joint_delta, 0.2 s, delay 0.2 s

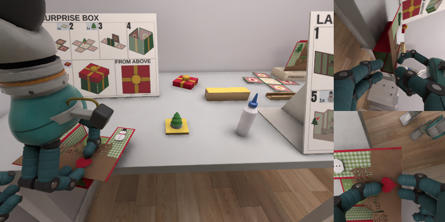R joints 116 18 -119 94 111 -44 -62, 386 37 42, 0 0 -100, -83 56 0, 24, tips 0 -21 129, 12 20 130, -12 20 130. L joints 1 26 0 109 93 -64 109, 382 140 48, 36 -90 -26, 10 -25 96, 20, tips 0 19 146, 12 -18 146, -12 -18 147. Torso joints 483. Base. Head -24 34. Camera 189 -36 257, 76 -34 -56, -41 -91 0

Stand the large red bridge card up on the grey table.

R513509506508515491489500t500500500i500500500m500500500 L499499499497500500498500t500500500i500500500m500500500 T501 B500500500
